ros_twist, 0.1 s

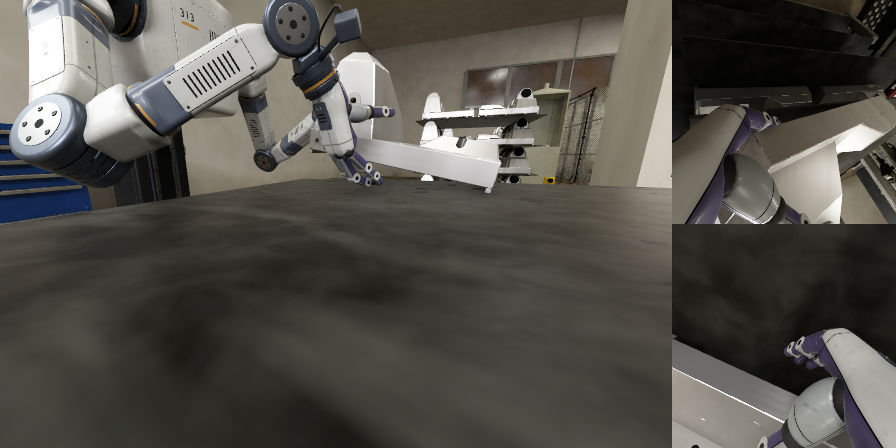R 589 -93 781, 53 81 -25, -14 -21 -97, 96, tips 15 -12 123, 21 106 124, 4 106 126, -13 107 121, -28 105 102. L 483 195 825, 76 -63 17, -13 11 99, 96, tips 15 12 123, 21 -107 124, 4 -106 126, -12 -104 122, -28 -103 103. Base. Camera 693 -592 767, -34 91 -24, 94 35 0

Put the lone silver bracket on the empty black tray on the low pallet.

right_twist: {linear: {x: 0.000, y: 0.000, z: 0.000}, angular: {x: 0.00, y: 0.00, z: 0.00}}
right_gripper: {position: 0.096}
right_thumb: {thumb_x: 0.000, thumb_y: 0.000, thumb_z: 0.000}
right_index: {index_x: 0.000, index_y: 0.000, index_z: 0.000}
right_middle: {middle_x: 0.000, middle_y: 0.000, middle_z: 0.000}
right_ring: {ring_x: 0.000, ring_y: 0.000, ring_z: 0.000}
right_little: {little_x: 0.000, little_y: 0.000, little_z: 0.000}
left_twist: {linear: {x: 0.000, y: 0.000, z: 0.000}, angular: {x: 0.00, y: 0.00, z: 0.00}}
left_gripper: {position: 0.089}
left_thumb: {thumb_x: 0.000, thumb_y: 0.000, thumb_z: 0.000}
left_index: {index_x: -0.008, index_y: -0.011, index_z: 0.006}
left_middle: {middle_x: 0.000, middle_y: 0.000, middle_z: 0.000}
left_ring: {ring_x: 0.000, ring_y: 0.000, ring_z: 0.000}
left_little: {little_x: 0.008, little_y: -0.013, little_z: -0.003}
cmd_vel: {linear: {x: 0.000, y: 0.000}, angular: {z: 0.00}}
